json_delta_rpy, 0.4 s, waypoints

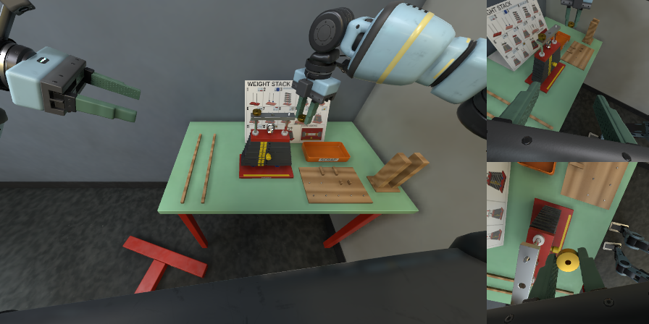R 579 -244 305, -1 0 -100, -92 -39 1, 28. L 482 166 431, 17 -82 -54, -98 -20 0, 74. Base. Head -7 49. Camera 174 -9 587, 65 -8 -75, -12 -99 0

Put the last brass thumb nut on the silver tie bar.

{"right": {"position": {"x": 42.3, "y": 28.0, "z": 20.9}, "rotation": {"roll": -0.1, "pitch": -0.7, "yaw": 24.4}, "grip": 0.01}, "left": {"position": {"x": -0.5, "y": 0.0, "z": 0.3}, "rotation": {"roll": -0.9, "pitch": 0.1, "yaw": 0.2}}, "base": {"forward": -0.1, "left": -0.4, "turn_left": 0.0}, "head": {"pan": 0.4, "tilt": -0.1}}
